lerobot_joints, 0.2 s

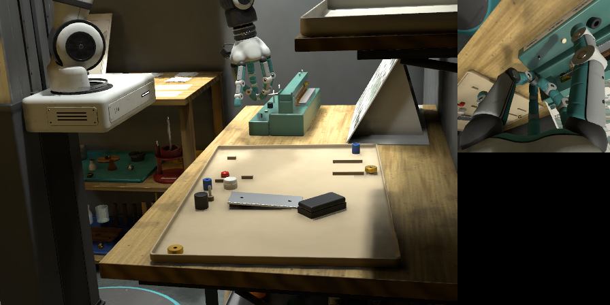R joints -36 10 126 -10 36 44, 437 238 107, 18 0 -98, 98 -1 18, 8, tips 0 -11 146, 89 -29 145, 8 10 145, -8 10 145, -100 -33 140. Torso joints 563. Base. Camera 762 -1355 438, -24 93 -29, 97 23 -6
{"j1.pos": -35.5, "j2.pos": 10.2, "j3.pos": 126.1, "j4.pos": -10.4, "j5.pos": 35.8, "j6.pos": 44.1, "grip.pos": 5, "thumb_x.pos": 0.0, "thumb_y.pos": -10.6, "thumb_z.pos": 145.7, "index_x.pos": 89.3, "index_y.pos": -29.5, "index_z.pos": 145.2, "middle_x.pos": 8.3, "middle_y.pos": 9.8, "middle_z.pos": 145.0, "ring_x.pos": -7.6, "ring_y.pos": 10.3, "ring_z.pos": 145.2, "little_x.pos": -100.4, "little_y.pos": -32.7, "little_z.pos": 139.6, "t1.pos": 562.8, "forward.pos": 0.0, "left.pos": 0.0, "turn_left.pos": 0.0}

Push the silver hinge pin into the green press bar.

{"j1.pos": -35.4, "j2.pos": 10.1, "j3.pos": 126.0, "j4.pos": -10.3, "j5.pos": 36.0, "j6.pos": 44.0, "grip.pos": 0, "thumb_x.pos": 0.0, "thumb_y.pos": 7.5, "thumb_z.pos": 133.9, "index_x.pos": 89.0, "index_y.pos": -29.4, "index_z.pos": 145.3, "middle_x.pos": -9.1, "middle_y.pos": -0.4, "middle_z.pos": 132.9, "ring_x.pos": 10.9, "ring_y.pos": -2.3, "ring_z.pos": 131.1, "little_x.pos": -100.7, "little_y.pos": -32.6, "little_z.pos": 139.5, "t1.pos": 562.8, "forward.pos": -0.2, "left.pos": 0.1, "turn_left.pos": 0.0}
